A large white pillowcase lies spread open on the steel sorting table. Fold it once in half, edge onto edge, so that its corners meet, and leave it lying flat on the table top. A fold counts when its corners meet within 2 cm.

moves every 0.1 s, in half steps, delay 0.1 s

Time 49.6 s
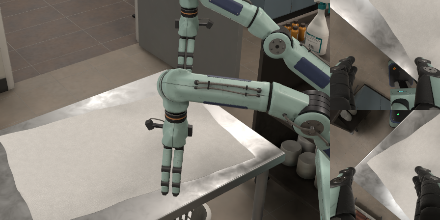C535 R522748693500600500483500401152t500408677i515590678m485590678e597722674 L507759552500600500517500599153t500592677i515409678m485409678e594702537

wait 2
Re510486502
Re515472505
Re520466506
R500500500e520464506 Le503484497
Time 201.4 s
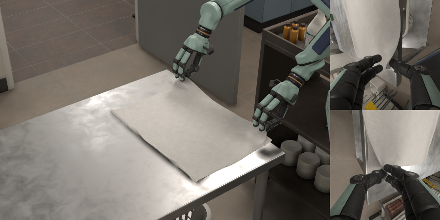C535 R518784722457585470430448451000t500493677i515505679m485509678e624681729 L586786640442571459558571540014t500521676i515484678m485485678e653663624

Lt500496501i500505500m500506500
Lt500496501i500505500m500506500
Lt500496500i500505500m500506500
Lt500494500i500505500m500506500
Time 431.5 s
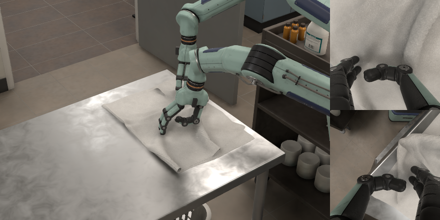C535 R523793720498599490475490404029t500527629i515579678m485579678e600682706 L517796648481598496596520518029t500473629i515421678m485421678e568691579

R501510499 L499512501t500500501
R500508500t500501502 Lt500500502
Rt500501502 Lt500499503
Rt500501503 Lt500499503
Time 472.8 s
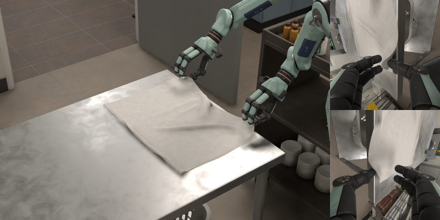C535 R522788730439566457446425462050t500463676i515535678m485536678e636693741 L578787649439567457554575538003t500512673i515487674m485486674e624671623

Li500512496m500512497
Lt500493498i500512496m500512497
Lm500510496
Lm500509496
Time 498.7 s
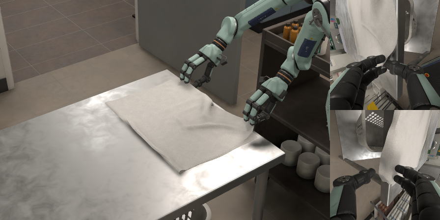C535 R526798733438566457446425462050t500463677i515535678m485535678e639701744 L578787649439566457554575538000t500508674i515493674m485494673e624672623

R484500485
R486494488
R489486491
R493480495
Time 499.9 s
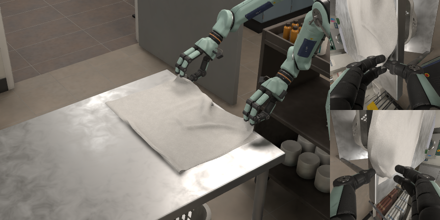C535 R522788730438566457446425462050t500463677i515535678m485535678e637694741 L578787649439566457554575538000t500508674i515493674m485494673e624672623

hold
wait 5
R503500500t500504500i500497500m500497500
R504502502t500507500i500493500m500494500
R504504502t500510500i500490500m500490500
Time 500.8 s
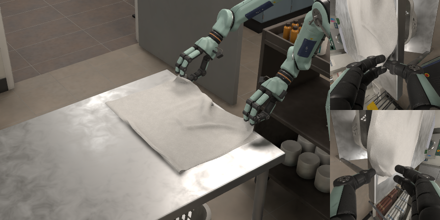C535 R522788730438566457446425462044t500466677i515533678m485533678e638694741 L578787649439566457554575538000t500508674i515493674m485494673e624672623

R504506502t500511500i500489500m500489500
R506508503t500511500i500488500m500488500
R506508503t500512500i500488500m500488500
R506508503t500505498i500496499m500497499
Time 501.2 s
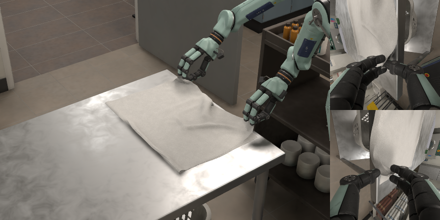C535 R523790731438566457446425462018t500480677i515520678m485520678e638695742 L578787649439566457554575538000t500508674i515493674m485494673e624672623

R503508503t500514494i500489496m500490496
R503506503t500499500i500498500m500498500
R504504502t500496502i500497501m500498501
R503502500m500500502
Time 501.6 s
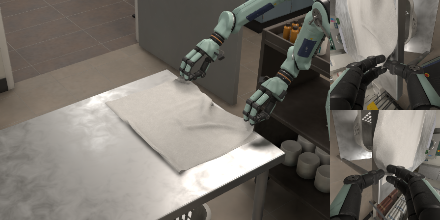C535 R524791731438566457446425462008t500484675i515514678m485515677e639696742 L578787649439566457554575538000t500508674i515493674m485494673e624672623

Rt500507498i500495498m500496498
Rt500517493i500489495m500490495
R500500500t500519492i500488495m500488495
Rt500511496i500493497m500493498
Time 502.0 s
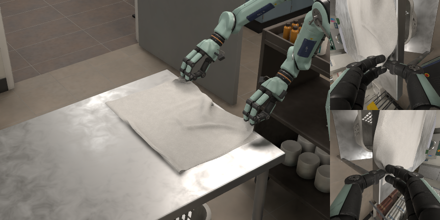C535 R524791731438566457446425462000t500493672i515507675m485509675e639696742 L578787649439566457554575538000t500508674i515493674m485494673e624672623

Rt500503499i500497499m500497500
Rt500501501i500499501m500500501
Rt500499501i500500501m500501501
Rt500497502i500501501m500502501
Rt500497502i500501501m500502501
Rt500497502i500502501m500502501
Rt500497501i500502501m500502501
Rt500498501m500502501
Rt500498501
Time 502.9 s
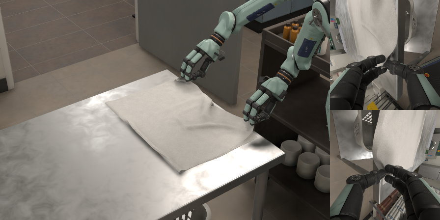C535 R524791731438566457446425462000t500489676i515510678m485511678e639696742 L578787649439566457554575538000t500508673i515493674m485494673e624672623

Ri500501501
Rm500501501
Rt500499501
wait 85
R504500502
R508498506t500494501i500505500m500504500
R512496510t500485501i500514501m500512501
R514496512t500481500i500519500m500518500
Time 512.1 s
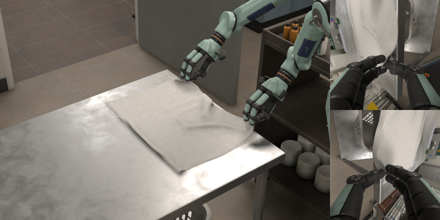C535 R525791732438566457446425462001t500488676i515511678m485512678e640696743 L578787649439566457554575538000t500508673i515493674m485494673e624672623

R518494513t500484500i500516500
R521492516
R519488515
R515486510
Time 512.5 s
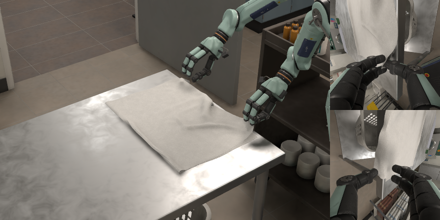C535 R529790736438566457446425462039t500468677i515529678m485529678e643694744 L578787649439566457554575538000t500508673i515493674m485494673e624672623

R512484510
R510488510
hold
R499498501
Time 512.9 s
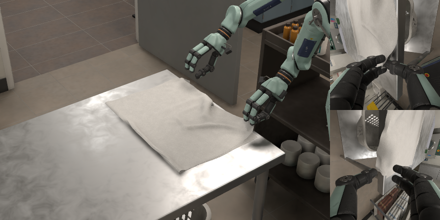C535 R532787738438566457446425462040t500468677i515530678m485530678e645692744 L578787649439566457554575538000t500508674i515493674m485494673e624672623

hold
R500498500
hold
hold
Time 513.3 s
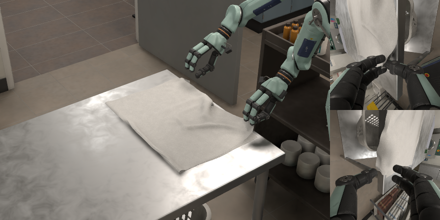C535 R532787738438566457446425462040t500468677i515530678m485530678e645692744 L578787649439566457554575538000t500508673i515493674m485494673e624672623

hold
hold
hold
hold
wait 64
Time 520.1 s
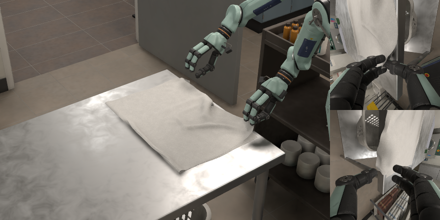C535 R532787738438566457446425462040t500468677i515530678m485530678e645692744 L578787649439566457554575538000t500508674i515493674m485494673e624672623

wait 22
R503504497499500501500t500499500i500502500m500502500
R506510497497500503500t500495500i500505500m500505500
R509518495497498506500t500492500i500508500m500508500
R509522492497498506500t500490500i500510500m500510500
R505524490t500489500i500511500m500511500
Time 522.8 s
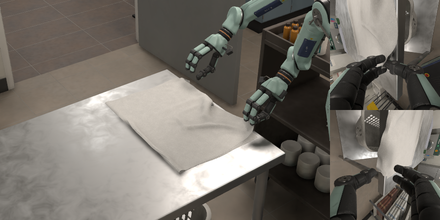C535 R533789737437563455448423463051t500462677i515536678m485536678e648696746 L578787649439566457554575538000t500508674i515493674m485494673e624672623

R498522489499500501500t500489500i500512500m500512500
R493522487t500490500i500510500m500510500
R492520486
R491518487
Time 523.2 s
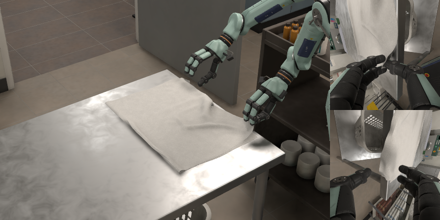C535 R532794735436562455449422464076t500450677i515548678m485548678e647700746 L578787649439566457554575538000t500508674i515493674m485494673e624672623

R489514488
R488508490e485502495
R486504488
R485502490
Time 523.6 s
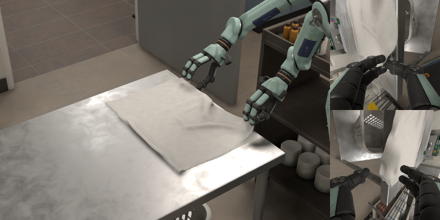C535 R530797732436562454449422464080t500448677i515550678m485550678e644701745 L578787649439566457554575538000t500508674i515493674m485494673e624672623

R486502491
R486500491
R488500490
R492500491
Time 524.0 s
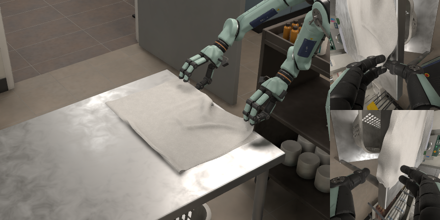C535 R527797730436562455449422464080t500448677i515550678m485550678e642702745 L578787649439566457554575538000t500508674i515493674m485494673e624672623

R495500494
R496498496
hold
hold
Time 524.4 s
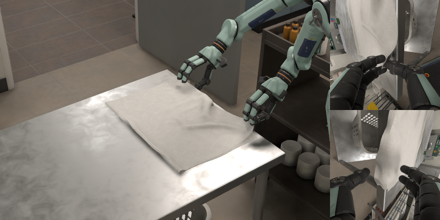C535 R526797729436562455449422464080t500448677i515550678m485550678e641702744 L578787649439566457554575538000t500508674i515493674m485494673e624672623

R500500500
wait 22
R496500496
R492502494
R488502492500502500500
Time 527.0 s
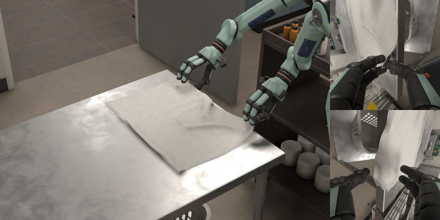C535 R525797729436562455449422464080t500448677i515550678m485550678e640702744 L578787649439566457554575538000t500508674i515492674m485494673e624672623

R486502494
R490496495
R494492497
R497490497
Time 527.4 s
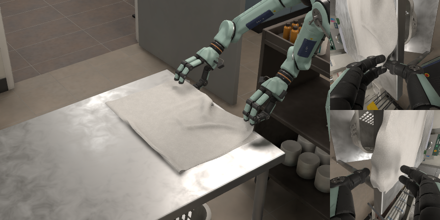C535 R523797728436562455449422464080t500448677i515550678m485550678e638702744 L578787649439566457554575538000t500508674i515492674m485494673e624672623

R501488499
R504488502
R508488503
R508488503
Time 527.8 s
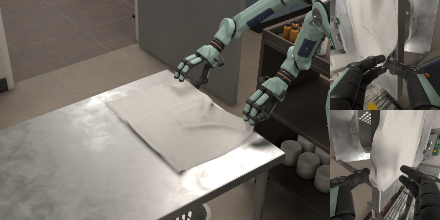C535 R524795728436562455449422464080t500448677i515550678m485550678e639700744 L578787649439566457554575538000t500508674i515492674m485494673e624672623

R506486503
R504486504
R504488504
R504488502
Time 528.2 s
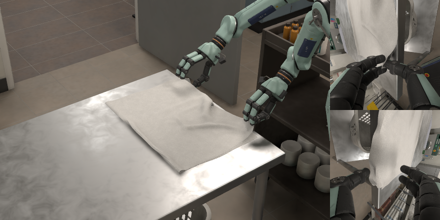C535 R525792729436562455449422464080t500448677i515550678m485550678e641698744 L578787649439566457554575538000t500508674i515492674m485494673e624672623

R503488500
R503488500
R501490501
R501494501
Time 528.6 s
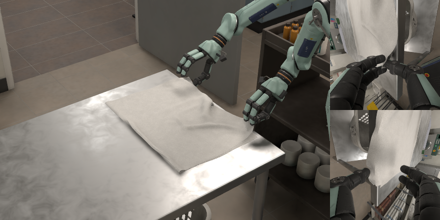C535 R525789729436562455449422465080t500448677i515550678m485550678e641696744 L578787649439566457554575538000t500508674i515492674m485494673e624672623

hold
hold
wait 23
R500496500
R499494499
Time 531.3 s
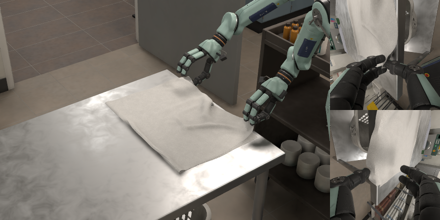C535 R525789729436562455449422464080t500448677i515550678m485550678e642696743 L578787649439566457554575538000t500508674i515492674m485494673e624672623

R499490499500500503500
R499488499
R500486500500500500500
R497486497
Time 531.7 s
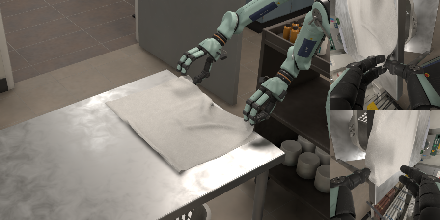C535 R525788729435562455450421465080t500448677i515550678m485550678e642695744 L578787649439566457554575538000t500508674i515492674m485494673e624672623

R494488497
R494490497
R494494497
R495498494
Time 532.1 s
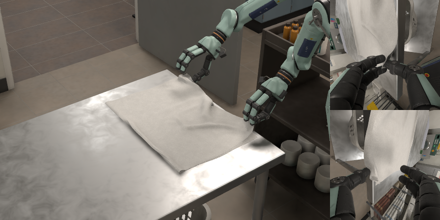C535 R524785728436562455449421465080t500448677i515550678m485550678e642693743 L578787649439566457554575538000t500508674i515492674m485494673e624672623

R495500494
R495502494
hold
hold
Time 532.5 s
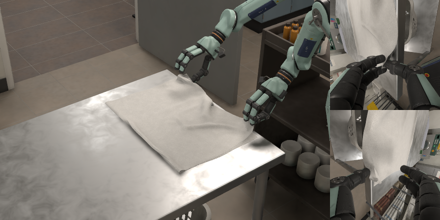C535 R523785727436562455449421465080t500448677i515550678m485550678e641694742 L578787649439566457554575538000t500508674i515492674m485494673e624672623

hold
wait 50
R503502503
R508504506
R512508508
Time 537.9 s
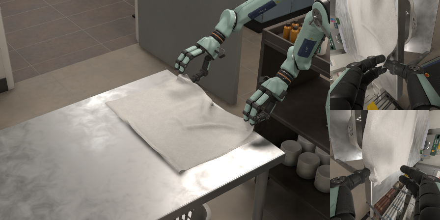C535 R523785728436562455449421464080t500448677i515550678m485550678e641694743 L578787649439566457554575538000t500508674i515492674m485494673e624672623

R515510505
R515510505
R517510503
R520514504
